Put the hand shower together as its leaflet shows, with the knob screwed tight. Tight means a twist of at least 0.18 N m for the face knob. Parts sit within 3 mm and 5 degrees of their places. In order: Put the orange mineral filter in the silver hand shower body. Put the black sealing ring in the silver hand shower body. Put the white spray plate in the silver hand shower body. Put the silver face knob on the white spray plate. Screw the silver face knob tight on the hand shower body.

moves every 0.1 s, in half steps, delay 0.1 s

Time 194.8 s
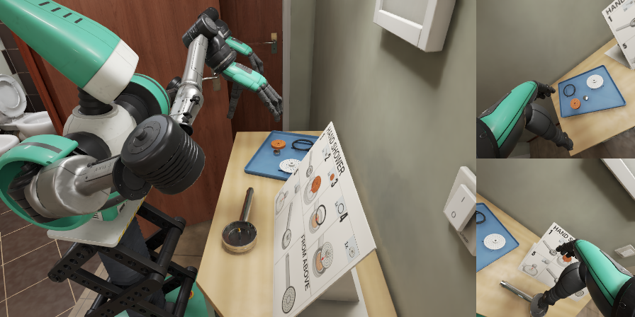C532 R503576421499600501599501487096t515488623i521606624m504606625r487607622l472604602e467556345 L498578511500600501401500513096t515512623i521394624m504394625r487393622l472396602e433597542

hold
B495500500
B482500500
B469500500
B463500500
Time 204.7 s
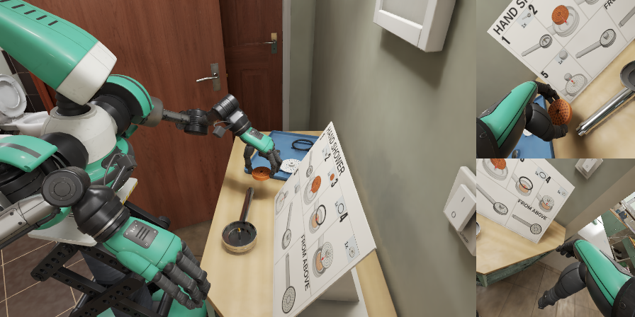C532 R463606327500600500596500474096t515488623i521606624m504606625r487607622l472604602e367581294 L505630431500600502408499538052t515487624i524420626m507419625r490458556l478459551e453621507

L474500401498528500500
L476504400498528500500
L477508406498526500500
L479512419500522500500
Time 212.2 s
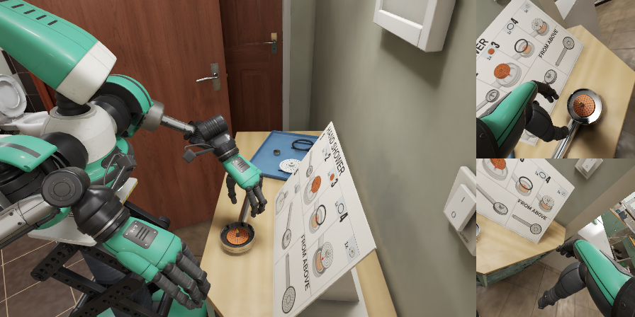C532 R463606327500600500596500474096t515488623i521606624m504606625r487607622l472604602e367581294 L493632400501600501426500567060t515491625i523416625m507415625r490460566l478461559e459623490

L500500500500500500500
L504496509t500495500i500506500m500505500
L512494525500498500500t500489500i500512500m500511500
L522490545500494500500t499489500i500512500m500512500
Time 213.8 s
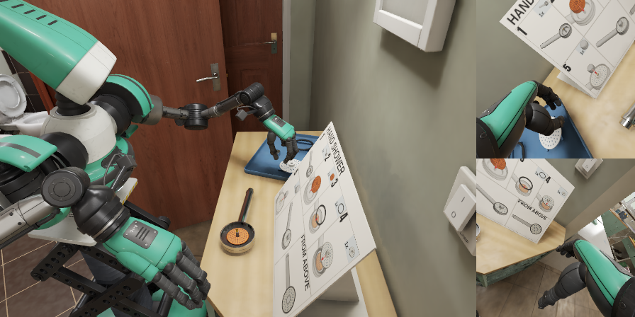C532 R463606327500600500596500474096t515488623i521606624m504606625r487607622l472604602e367581294 L527628457500600501413499549021t515471624i523435625m507435625r490460566l479461559e448615518

L558498592500490498500
L560496593500490498500
L560496591500490500500
L558500590502488500500
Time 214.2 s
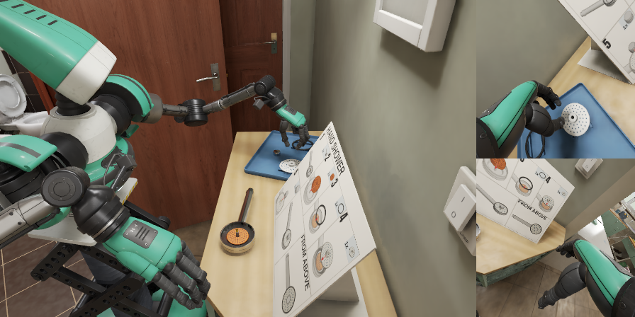C532 R463606327500600500596500474096t515488623i521606624m504606625r487607622l472604602e367581294 L540628476500600500410499543022t515472624i523435625m507434625r490460566l478461560e449612520

L560506589502488498500
L563514587500490498500
L563520585500490498500
L555532574502490498500
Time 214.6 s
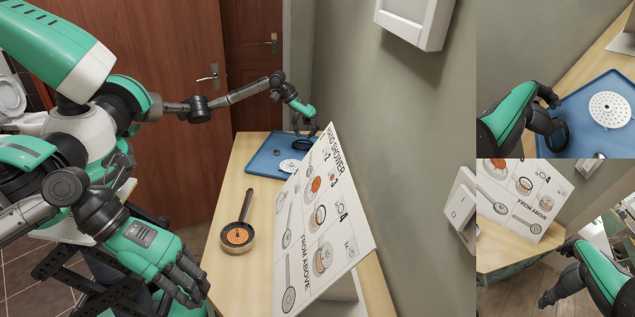C532 R463606327500600500596500474096t515488623i521606624m504606625r487607622l472604602e367581294 L553631495499600500407499536022t515472624i523435625m507434625r490460566l478461560e453608518

L542544557502490498500
L527548538
L515544519500496498500
L507532505500496498500
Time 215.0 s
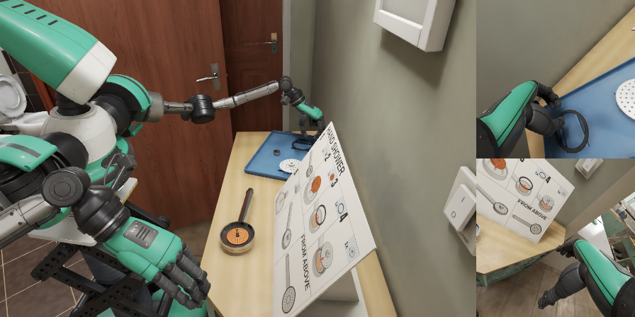C532 R463606327500600500596500474096t515488623i521606624m504606625r487607622l472604602e367581294 L559640504500600500405499531022t515472624i523435625m507434625r490460566l478461560e456608514

L504520501
L502510500
hold
hold
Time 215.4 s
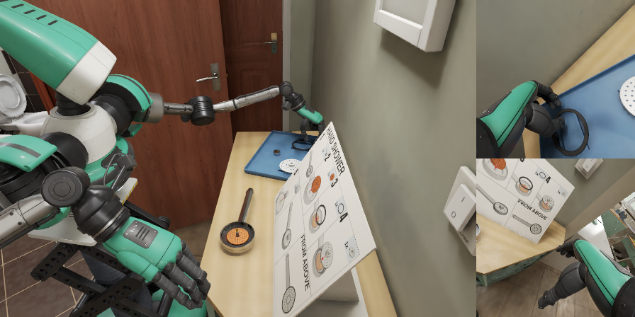C532 R463606327500600500596500474096t515488623i521606624m504606625r487607622l472604602e367581294 L560643504500600501405500530022t515472624i523435625m507434625r490460566l478461560e456608514

hold
L504504501
L506512501
L506518499
L504518499
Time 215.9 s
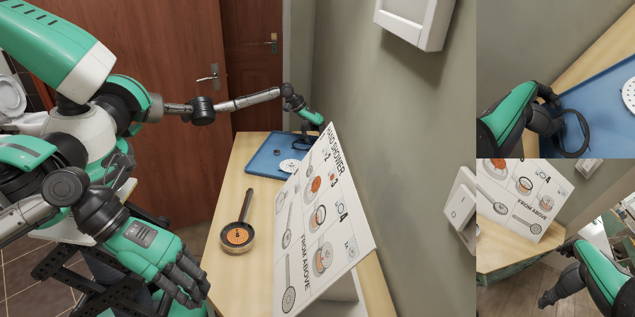C532 R463606327500600500596500474096t515488623i521606624m504606625r487607622l472604602e367581294 L561645504500600501405500530022t515472624i523435625m507434625r490460566l478461560e456609513

L502516500
L500512502
L500506502
L500502500
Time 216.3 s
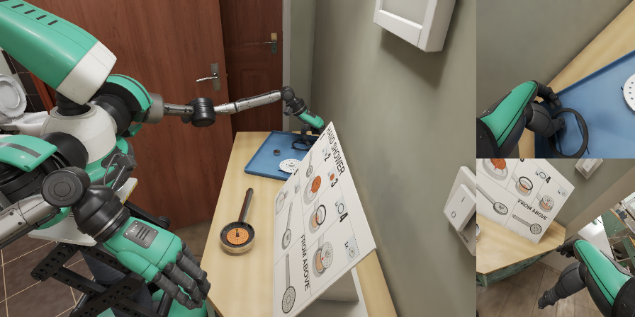C532 R463606327500600500596500474096t515488623i521606624m504606625r487607622l472604602e367581294 L561648504500600501405500530022t515472624i523435625m507434625r490460566l478461560e456609512

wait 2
L500500500
hold
Lt500498500i500502500m500502500
Lt500496500i500504500m500504500
Lm500504500
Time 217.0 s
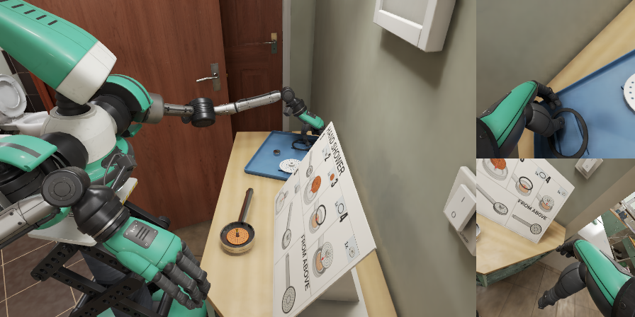C532 R463606327500600500596500474096t515488623i521606624m504606625r487607622l472604602e367581294 L562648504500600501405500530018t515470624i523437625m507436625r490460566l478461560e456609512

Lt500497500i500504500m500505500
Lt500497500i500504500m500505500
Li500504500m500505500
Lt500497500i500505500m500505500
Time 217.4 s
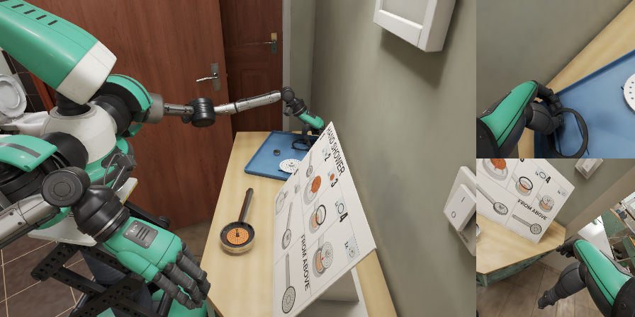C532 R463606327500600500596500474096t515488623i521606624m504606625r487607622l472604602e367581294 L562648504500600501405500530009t515466624i523442625m507442625r490460566l478461560e456609512

Lt500497500i500505500m500505500
Lt500497500i500505500m500505500
Lt500501500m500501500
Lt500496499i500501499m499501499l501500499
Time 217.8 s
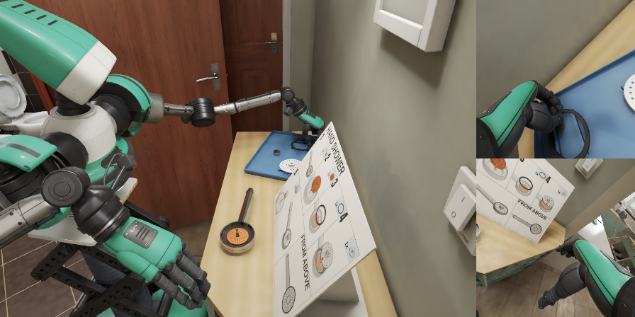C532 R463606327500600500596500474096t515488623i521606624m504606625r487607622l472604602e367581294 L562648504500600501405500530004t515465624i524447626m507446626r490460566l478461560e456609512

Lt501491497i499502498m499503497r500500497l501500497
Lt501488496i499503498m499504497
Lt501490497r500500497l501500497
Li499505498m500505498r500500497l501500498
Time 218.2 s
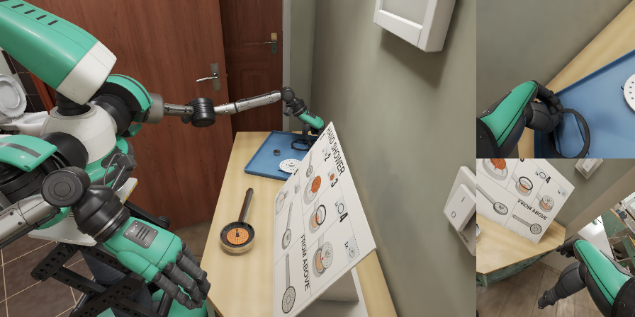C532 R463606327500600500596500474096t515488623i521606624m504606625r487607622l472604602e367581294 L562648504500600501405500530002t516463623i524446625m506446625r490460563l479461557e456609512

Ll500500498
L500498500t500491497r500500497l500500498
L500494500l500500498
L500486500r500499497l500499498
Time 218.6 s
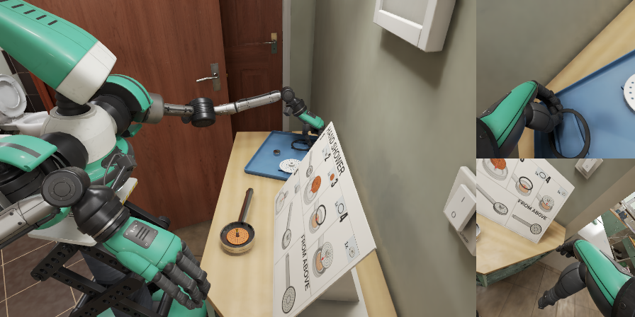C532 R463606327500600500596500474096t515488623i521606624m504606625r487607622l472604602e367581294 L562648504500600501405500530001t515463624i524446625m506447625r490460560l479461554e457609512

L500478500
L500474502
L500476502r500499498l500499498
L500480500
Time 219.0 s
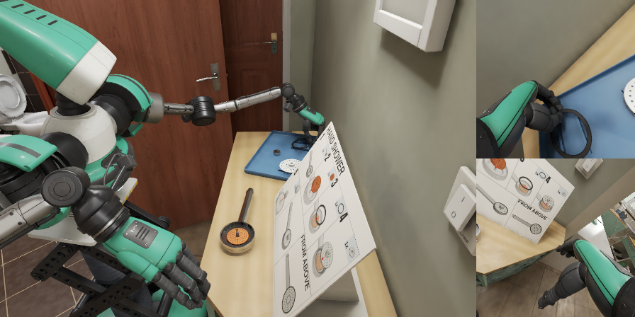C532 R463606327500600500596500474096t515488623i521606624m504606625r487607622l472604602e367581294 L562643504500600501405500530001t515463624i523447625m506447625r490459557l479459552e457608513

L500486500
Li499504499r499498499l500499500
L500498500
hold
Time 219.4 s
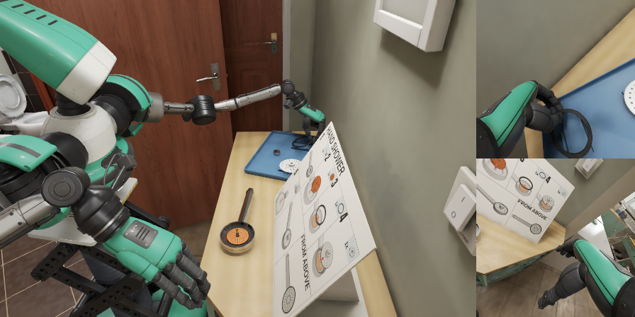C532 R463606327500600500596500474096t515488623i521606624m504606625r487607622l472604602e367581294 L562641504500600501405500530000t515462623i523447625m506447624r490457556l478458551e457607513

hold
L492484486t501496499e494496511
L481468472502502500500t500504502i501499501m500499502r500503510l501503509
L503508507500500500500t500502502i501501501m500500502
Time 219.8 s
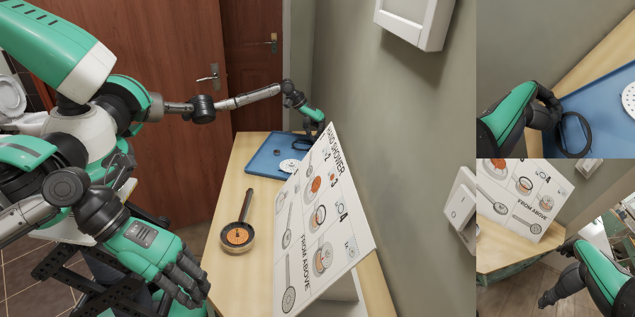C532 R464606327500600500596500474096t515488623i521606624m504606625r487607622l472604602e367581294 L560638502500600501405500531000t515459623i523448625m506449624r490458558l478459553e456607515

Lt500500502
Lt500497501
Lt500499500
Lt500494498i499503499m500503498r500500499l500500499
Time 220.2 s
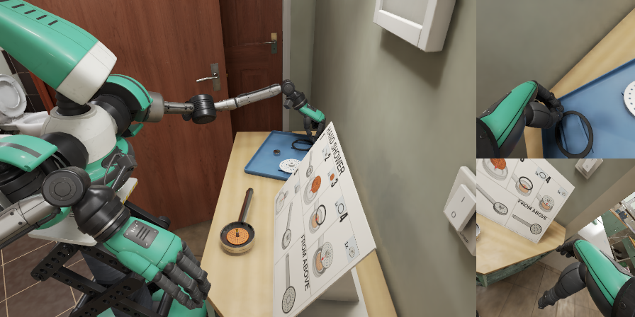C532 R464606327500600500596500474096t515488623i521606624m504606625r487607622l472604602e367581294 L562642504500600501405500530000t515460625i524449626m506449626r490460566l479461560e457607513

Lt501490496i498505498m500505497r500500497l500500497
Lr500500498l501500498
Lt500498498i500499499m500498499
Lt500508500i501491500m500489500r500500502l500500501
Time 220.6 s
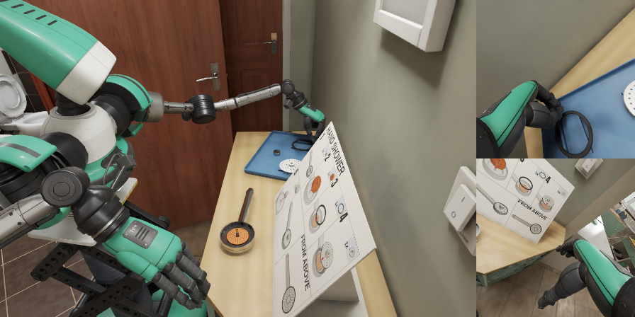C532 R463606327500600500596500474096t515488623i521606624m504606625r487607622l472604602e367581294 L562641504500600501405500530000t515458624i523449625m506450624r490460564l479461558e457607513

Lt500514501i501490500m500486501l500500502
Li500488500m500488501r500500502
hold
hold
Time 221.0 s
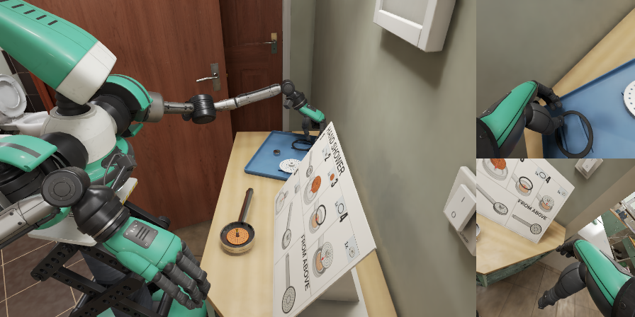C532 R463606327500600500596500474096t515488623i521606624m504606625r487607622l472604602e367581294 L562641504500600501405500530020t515471625i524436625m506435625r490460566l479461560e457607513

Li500498501
L500502500
L500510500
L500520500
L500526500
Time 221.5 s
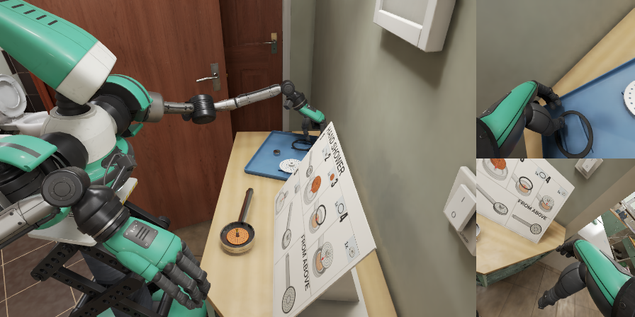C532 R463606327500600500596500474096t515488623i521606624m504606625r487607622l472604602e367581294 L562643504500600501405500530022t515472625i524434626m506435625r490460566l479461560e457607513

L500526502
L500522502
L500516500
L498510498
